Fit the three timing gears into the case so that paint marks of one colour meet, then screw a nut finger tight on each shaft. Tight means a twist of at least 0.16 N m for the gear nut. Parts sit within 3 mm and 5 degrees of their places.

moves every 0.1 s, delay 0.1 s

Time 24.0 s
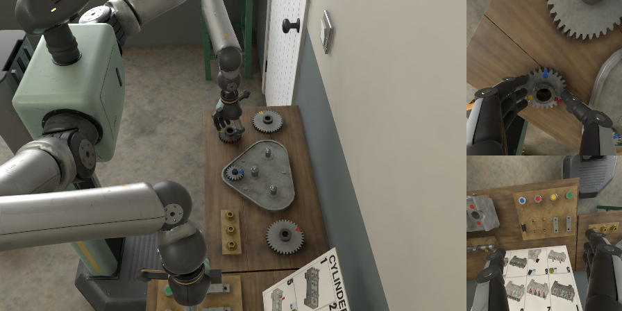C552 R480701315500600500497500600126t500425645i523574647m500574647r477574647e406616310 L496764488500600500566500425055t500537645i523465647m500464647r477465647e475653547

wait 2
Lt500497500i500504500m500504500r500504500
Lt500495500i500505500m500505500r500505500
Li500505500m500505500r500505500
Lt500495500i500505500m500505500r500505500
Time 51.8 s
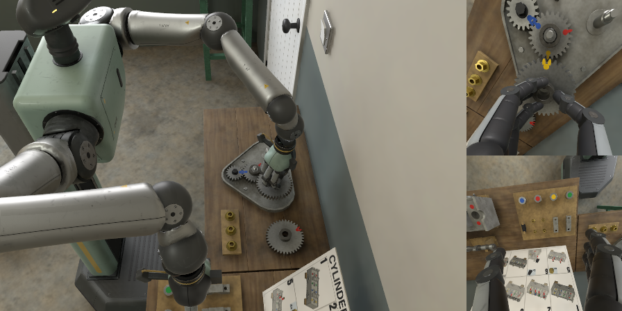C552 R480702315500600501497499600126t500425645i523574647m500574647r477574647e406616310 L531751424490599498578509562031t500523644i523498645m500475647r477493646e488656478

L498501502501500502500
L498500502
L498498501500500501500
hold
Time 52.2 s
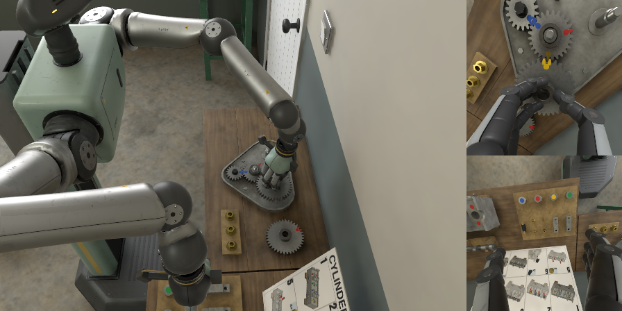C552 R480702315500600501497499600126t500425645i523574647m500574647r477574647e406616310 L531753424488599499578511562031t500523644i523498645m500475647r477493646e488658475

hold
Lt500473488i500501500
hold
hold
L498496502
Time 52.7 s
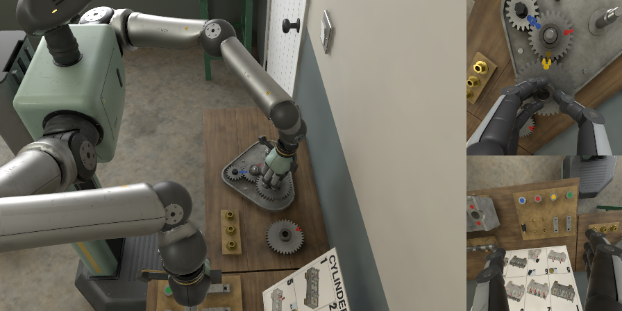C552 R480702315500600501497499600126t500425645i523574647m500574647r477574647e406616310 L531753424487599499578511562031t500523644i523498645m500475647r477493646e488658475

hold
hold
hold
L498497501
L498498501
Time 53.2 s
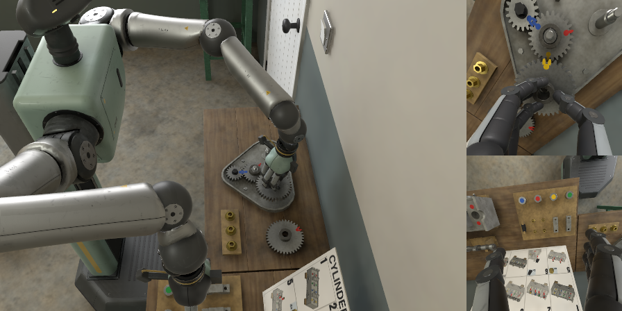C552 R480702315500600501497499600126t500425645i523574647m500574647r477574647e406616310 L531753425488599499578511562031t500523644i523498646m500475647r477493646e488658475

L498499501
L498499501
L498499501
L499499501
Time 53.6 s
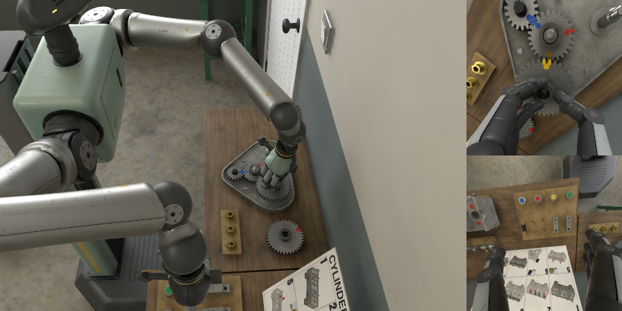C552 R480702315500600501497499600126t500425645i523574647m500574647r477574647e406616310 L531755424488599499578511562031t500523644i523498646m500475647r477493646e488659475

L498499501
L498498501
Li500499500m500525490
hold
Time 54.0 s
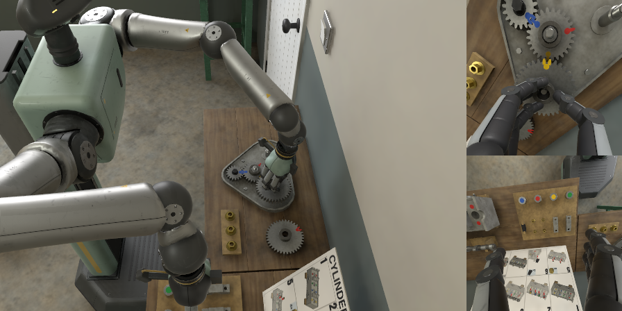C552 R480702315500600501497499600126t500425645i523574647m500574647r477574647e406616310 L531755424488599499578511562031t500523644i523498645m500475647r477493646e488659475

hold
L498497501
L498498501
L498499502
L498499502
L498500502
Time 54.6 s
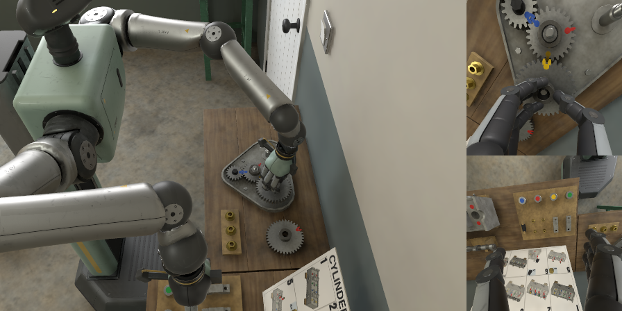C552 R480702315500600501497499600126t500425645i523574647m500574647r477574647e406616310 L531756425488599499578511562031t500523644i523497645m500475647r477493646e488660475

L498500502
L498499502
L498498502
hold
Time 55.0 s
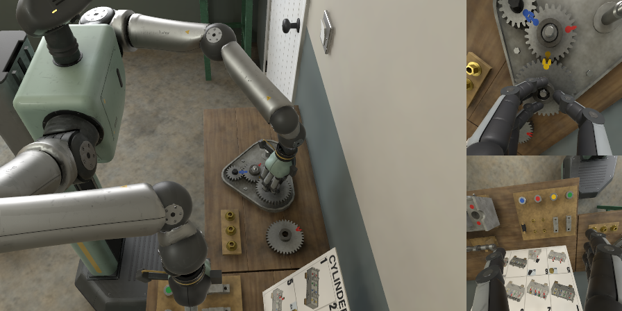C552 R480702315500600501497499600126t500425645i523574647m500574647r477574647e406616310 L531758425488599499578511562031t500523644i523497645m500475647r477493646e488661475

hold
Lm500525489
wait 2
L498497502
L498498502
L498499502
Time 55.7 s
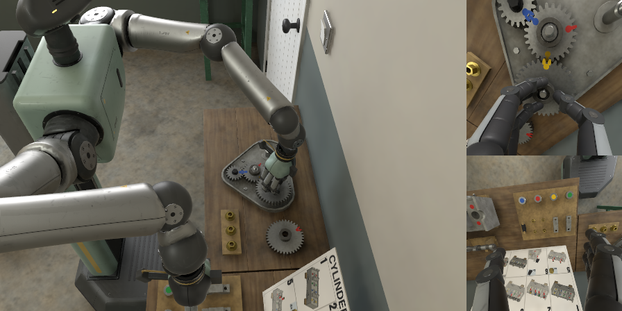C552 R480702315500600501497499600126t500425645i523574647m500574647r477574647e406616310 L531759425488599499578511562031t500523644i523497645m500475647r477493646e488661475

L497500501
L497500501
L497500501
L497500502
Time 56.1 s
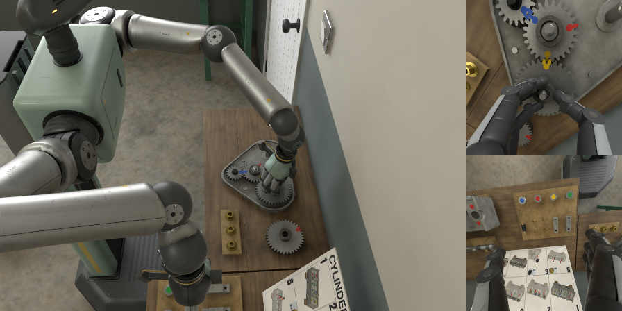C552 R480702315500600501497499600126t500425645i523574647m500574647r477574647e406616310 L531760424488599499578511562031t500523644i523497645m500475647r477493646e488662474

L497499502
hold
hold
L497500502t500479492i500499501m500519493r500512494
Lt500493498i500499500m500507498r500504498
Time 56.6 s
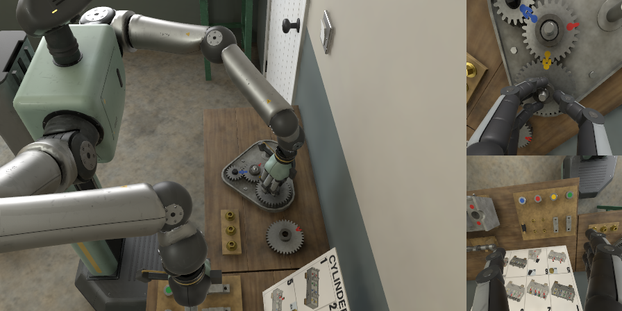C552 R480702315500600501497499600126t500425645i523574647m500574647r477574647e406616310 L531761424488599499578511562031t500523644i523497645m500475647r477493646e488663474

Lt500501500m500499500r500499500
hold
Lt500501500i500498500r500499500
Lm500499500
Lt500502500i500495501m500498500r500497500
Lt500507500i500488501m500494500r500490500
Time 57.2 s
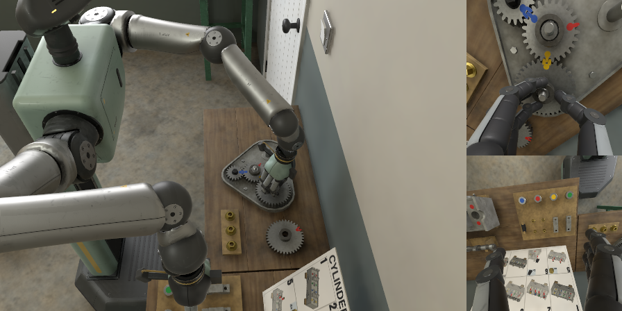C552 R480702315500600501497499600126t500425645i523574647m500574647r477574647e406616310 L531761425488599498578510562036t500526644i523496645m500472647r477492646e488663474

Lt500513501i500483501m500491500r500481500
L497500501t500515501i500474501m500489500r500479499
Lt500516501i500472501m500489500r500471498
Lt500516500i500479501r500483500
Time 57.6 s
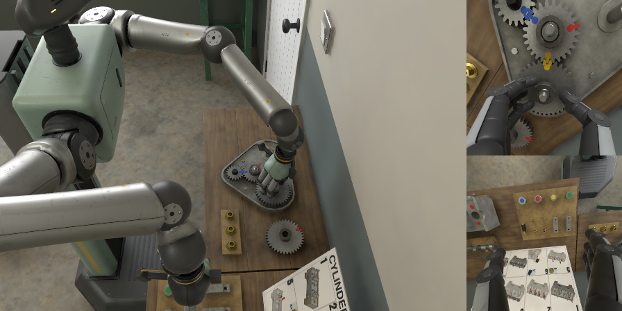C552 R480701315500600501497499600126t500425645i523574647m500574647r477574647e406616310 L531760424488599499578510562059t500537645i523473646m500461647r477470646e488663474

Lt500514500i500488501r500492501
Lt500512499i500496500m500500499
Li500499500
Lm500503500
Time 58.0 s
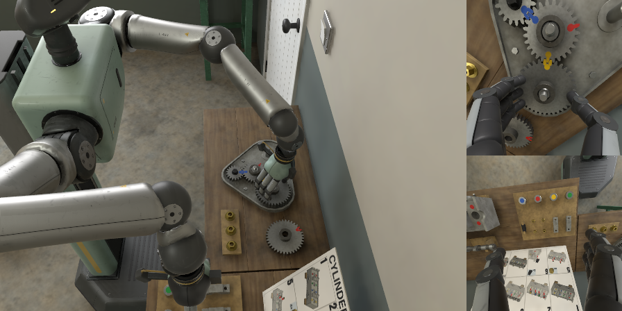C552 R480702315500600501497499600126t500425645i523574647m500574647r477574647e406616310 L531760424488599499578510562073t500549644i523462647m500458646r477461647e488663474

Lr500501500
Lt500498501m500503500
Lt500495501m500503500
Lt500494501
Lt500494501
Lt500493501
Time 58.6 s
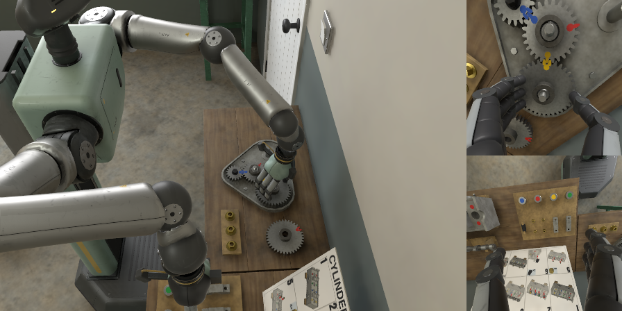C552 R480701315500600500497500600126t500425645i523574647m500574647r477574647e406616310 L531761425488599499578510562070t500549645i523462647m500462647r477462647e488663474

Lt500493500
Lt500492500
Lt500492500
Lt500491500
Lt500491500
Lt500490500
Lt500490500
Lt500489500
hold
Lt500489499
Lt500489499
Lt500488499
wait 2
Lt500488499
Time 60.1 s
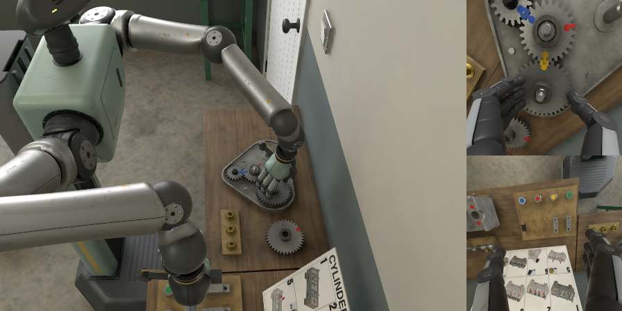C552 R480701315500600500497500600126t500425645i523574647m500574647r477574647e406616310 L532761425489599499578509562065t500545645i523462647m500462647r477462647e488663474

hold
hold
Lt500488499
Lt500487499
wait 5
Lt500487500
hold
Lt500486500
hold
hold
L495501498499500501500
Lt500487499
hold
hold
L494495498e499495498
L493489498499501501500
L496482501500501500500t500497499
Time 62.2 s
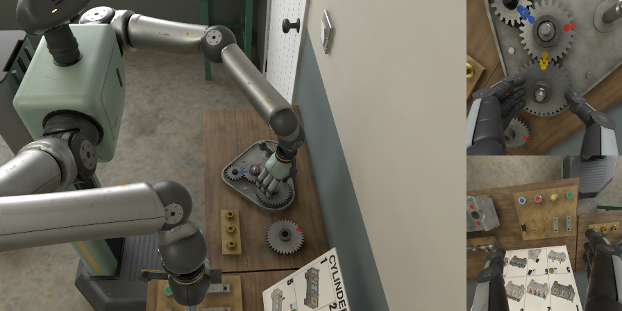C552 R480702315500600501497499600126t500425645i523574647m500574647r477574647e406616310 L531759425488599499578510562057t500537645i523462647m500462647r477462647e488660475

L498477503500502500500t500506500
L497471506500502499500t500508500
L495467510499502499500
L492465518499503499500t500503500
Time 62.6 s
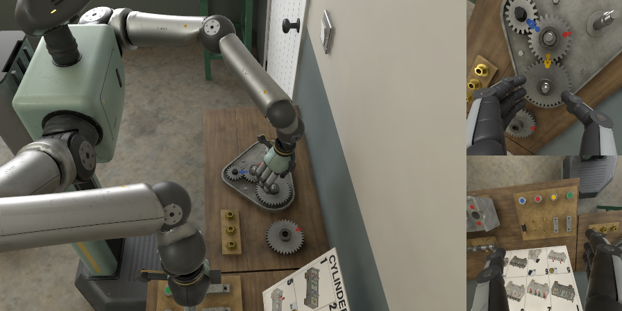C552 R480701315500600501497499600126t500425645i523574647m500574647r477574647e406616310 L530749426489599499580509560060t500540645i523462647m500462647r477462647e488652480

L488466526500503499500t500500501e498467529
L484470533500503499500t500498500
L482475539500504500500
L480480543500504500500t500499500
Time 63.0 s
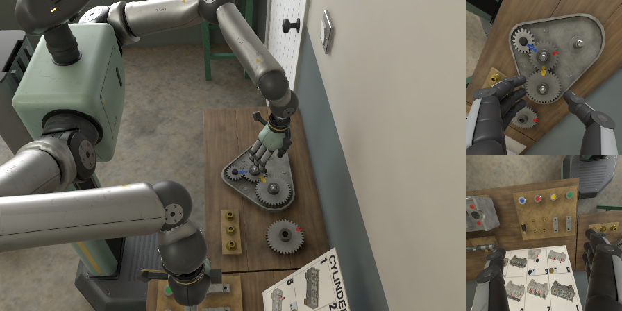C552 R480701315500600501497499600126t500425645i523574647m500574647r477574647e406615310 L525735438491600499583508556060t500540645i523462647m500462647r477462647e487639498

L479483546501504499500e489482546
L479486547500504499500
L480488546500504499500
L478490545500503499500
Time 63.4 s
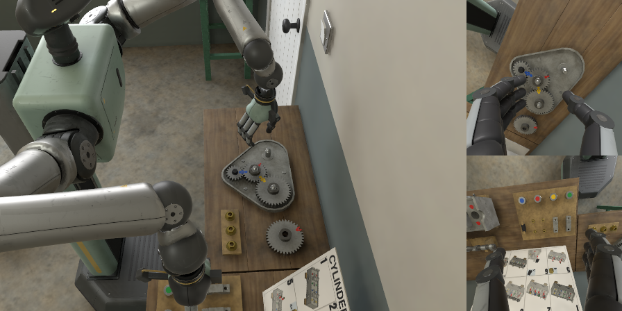C552 R480701315500600501497499600126t500425645i523574647m500574647r477574647e406616310 L517728457493600500586506551060t500540645i523462647m500462647r477462647e481632520

L477493546500503499500e481492543
L478495546500504499500
L479496546501504499500
L477497547501504500500
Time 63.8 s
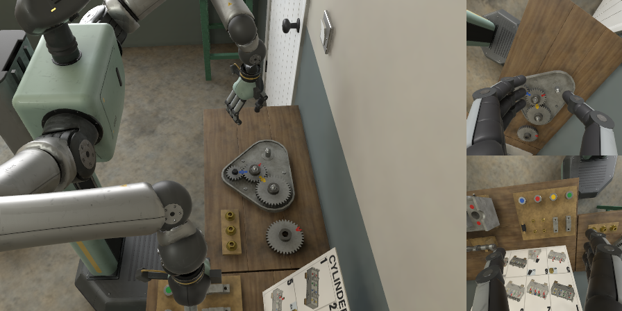C552 R480701315500600501497499600126t500425645i523574647m500574647r477574647e406615310 L507726477496600500589504546060t500540645i523462647m500462647r477462647e471630539

L478496547500504499500
L478496547500503499500e467502539
L478497546500503499500
L480498544500504499500
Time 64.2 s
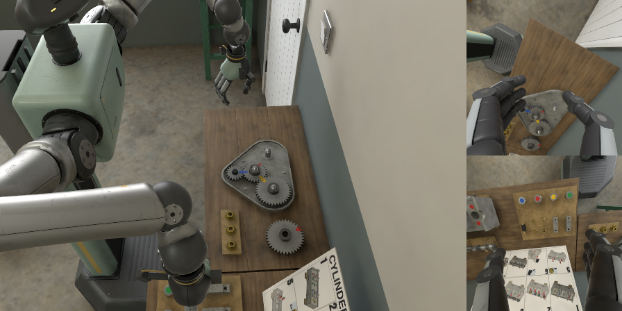C552 R480701315500600501497499600126t500425645i523574647m500574647r477574647e406616310 L498724498497600500591502541060t500540645i523462647m500462647r477462647e457632558

L481499543500504499500
L483500538e470510525
L485501533501502499500
L487500528501502499500
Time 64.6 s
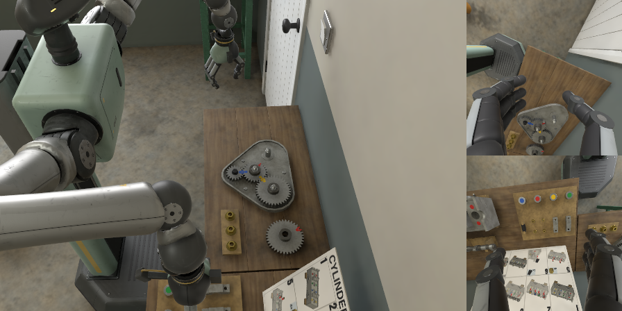C552 R480701316500600501497499600126t500425645i523574647m500574647r477574647e406616310 L491724515499600500593501537060t500540645i523462647m500462647r477462647e442637570

L488499523500502500500
L492499518
L494500513501501500500
L497499507
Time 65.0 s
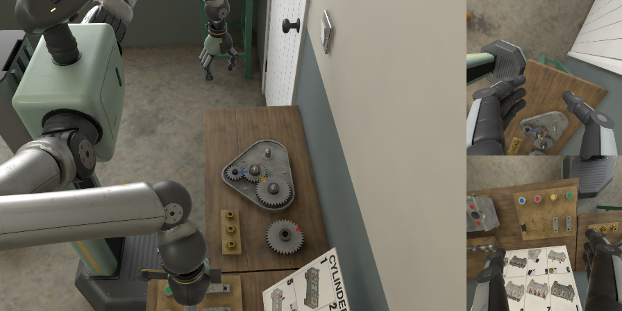C552 R480701316500600501497499600126t500425645i523574647m500574647r477574647e406616310 L487724525500600500594500534060t500540645i523462647m500462647r477462647e435642575

hold
L499499500500500500500
hold
hold
R498500500 L499500500
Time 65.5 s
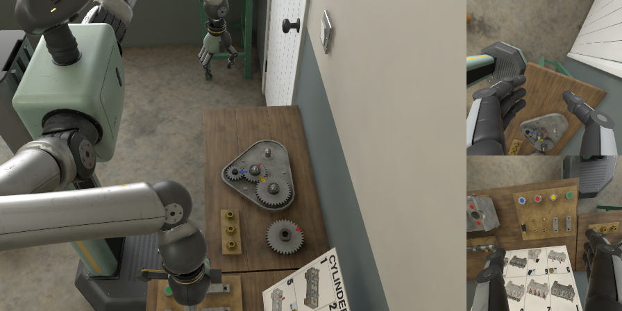C552 R480701315500600500497500600126t500425645i523574647m500574647r477574647e406616310 L486724526500600500594500534060t500540645i523462647m500462647r477462647e435642575

R498501500501500500500
R498503499502499499500
R498506499504499498500
R497508499505499498500
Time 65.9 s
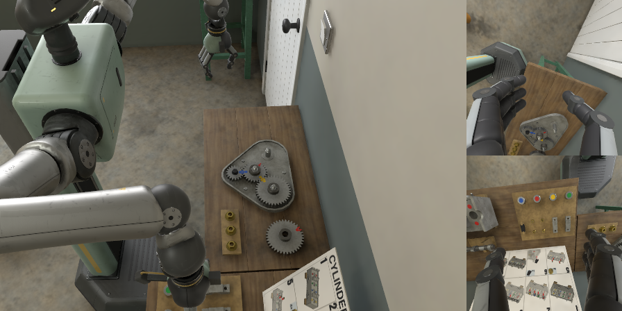C552 R479703315501600504496496600126t500425645i523574647m500574647r477574647e405618308 L486724526500600500594500534060t500540645i523462647m500462647r477462647e435642575

R498510499505498498500e496516489
R498513500506497498500
R499516501508496497500e495524487
R500518504509496496500e495528486
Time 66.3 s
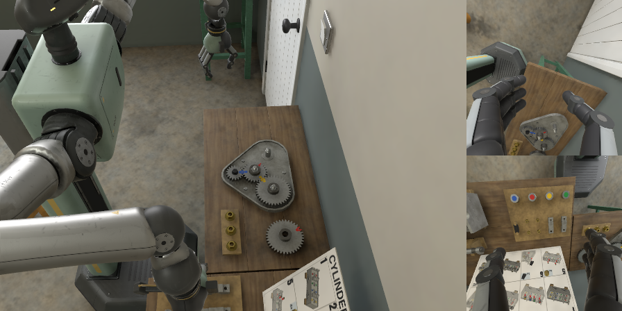C552 R479709315504599514492487599126t500425645i523574647m500574647r477574647e402626303 L486724526500600500594500534060t500540645i523462647m500462647r477462647e435642575

R501520507509495496500e497531486
R503522510510493496500e500532486
R506525515511491496500e503535487
R509526520511490495500e506538488
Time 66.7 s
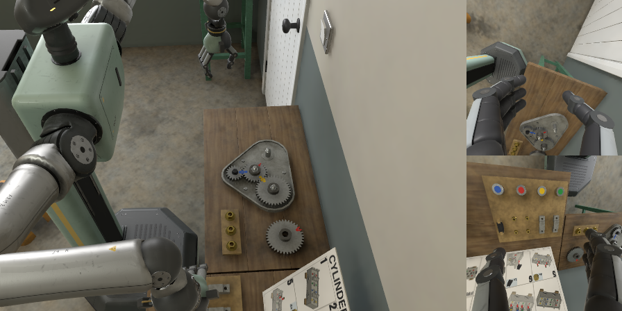C552 R481719320508595530481472594126t500425645i523574647m500574647r477574647e401640297 L486724525500600500594500534060t500540645i523462647m500462647r477462647e435642575

R510525524510489494500e509539489
R513524530510487494500e514539491
R515523535510485494500e521538494
R517523540510483493500
